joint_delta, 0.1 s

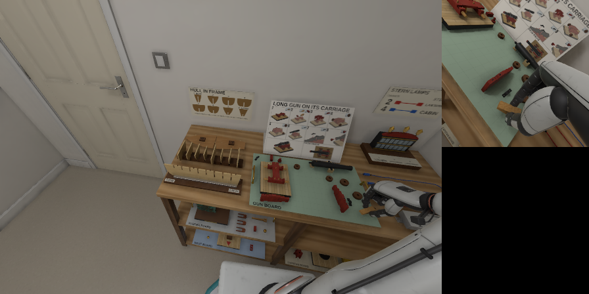R joints 60 27 105 33 60 -128, 448 -395 846, 1 0 -100, 95 32 0, 2, tips 21 50 177, 22 84 178, 9 64 89, -14 60 80, -31 59 73. Torso joints 467. Base. Camera 22 165 1538, 71 9 -69, 13 -99 0

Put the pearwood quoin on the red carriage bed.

R490477493468534508498t502517494i503483494m500499501r500500500l501500501 B500500500
